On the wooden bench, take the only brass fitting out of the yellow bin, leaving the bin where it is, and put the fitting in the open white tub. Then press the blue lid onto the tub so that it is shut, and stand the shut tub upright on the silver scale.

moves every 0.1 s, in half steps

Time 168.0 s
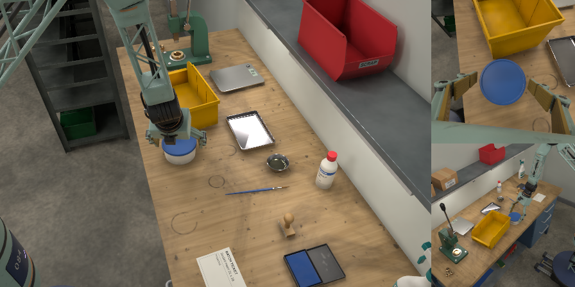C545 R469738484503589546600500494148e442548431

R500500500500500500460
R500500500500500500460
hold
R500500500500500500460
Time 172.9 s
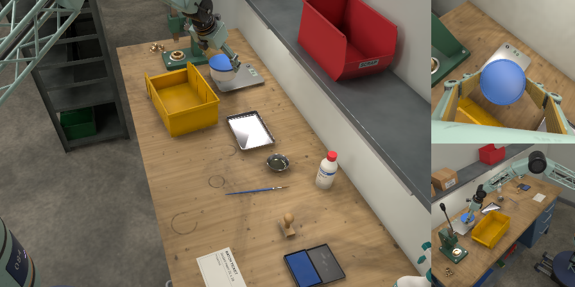C545 R511720588528589536578500438129e426580480

R523510529
R538520546
R545526554
R540534549
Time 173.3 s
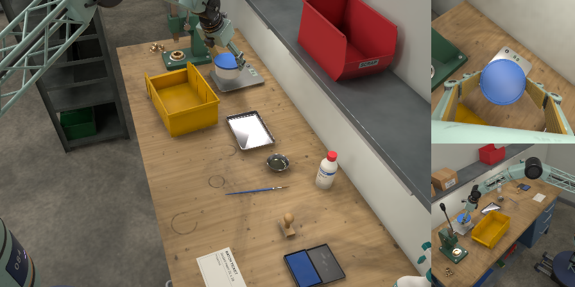C545 R517722595527590534579500438129e430594485

R529542537
R516536519
R505532506
R499524498
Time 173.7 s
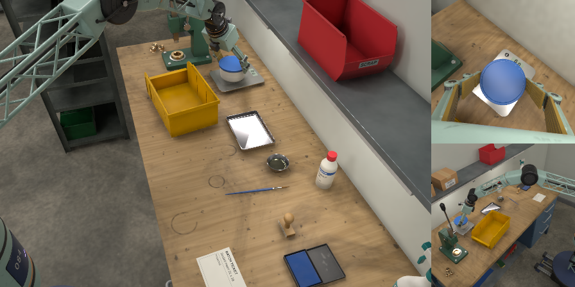C545 R522730602528590535579500438129e432605488

R497516499
R500508500
R500502500
hold
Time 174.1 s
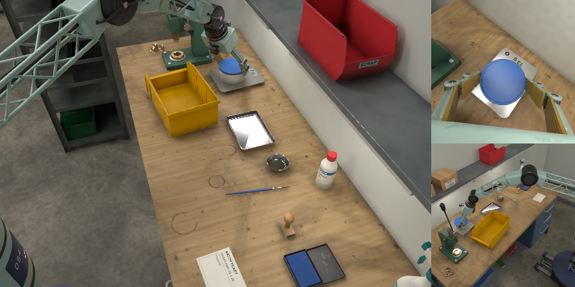C545 R522733602528589536578500438129e432605488

hold
R500502500500500500523
hold
hold
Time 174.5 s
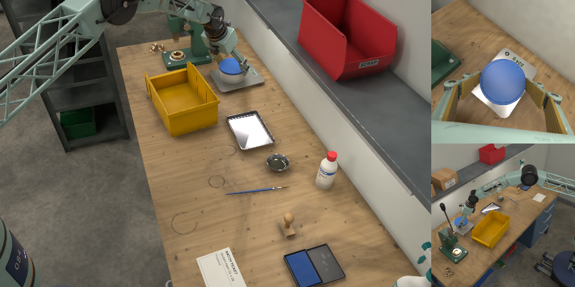C545 R522733602529589536578500438133e432605488

hold
hold
hold
R495488494
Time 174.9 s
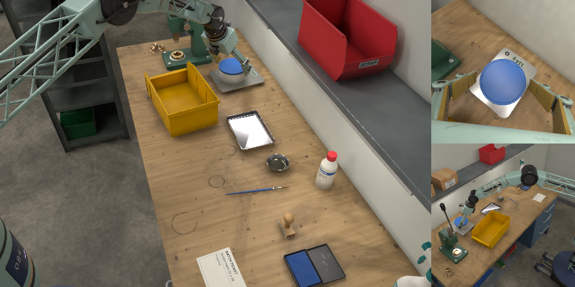C545 R522733602529589536578500438152e432605488

R488470484
R477442471
R468422462
R465414457
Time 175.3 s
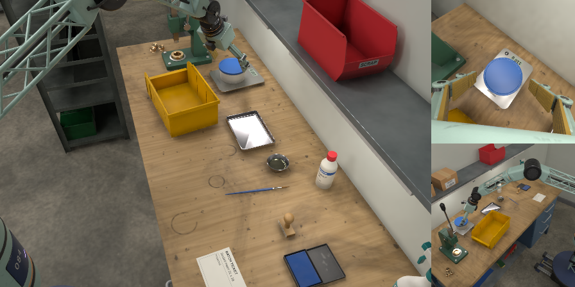C545 R517723596529588537578500438152e429590484

R466418459
R474438466
R481454476
R489474487
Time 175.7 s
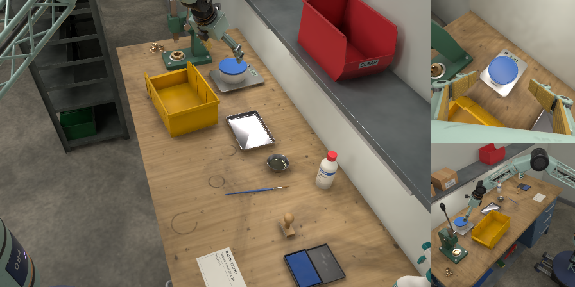C545 R512708589530588537578500438152e424574478

R496490496
hold
hold
hold
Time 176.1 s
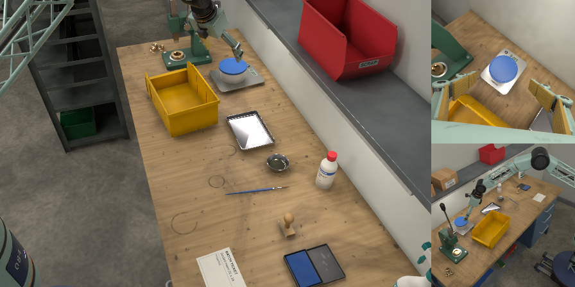C545 R511707588529589536578500438152e424573477

hold
hold
hold
hold
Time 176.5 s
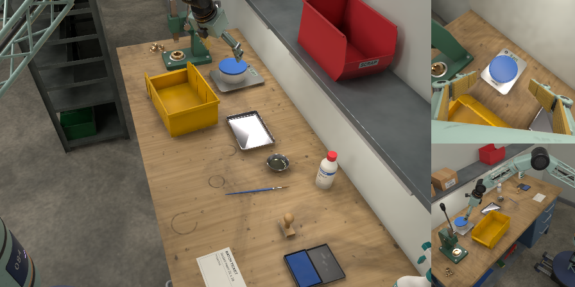C545 R511707588529589536578500438152e424573477

hold
hold
hold
hold
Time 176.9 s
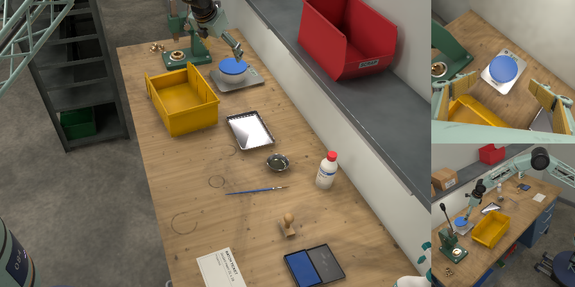C545 R511707588529589536578500438152e424573477

done
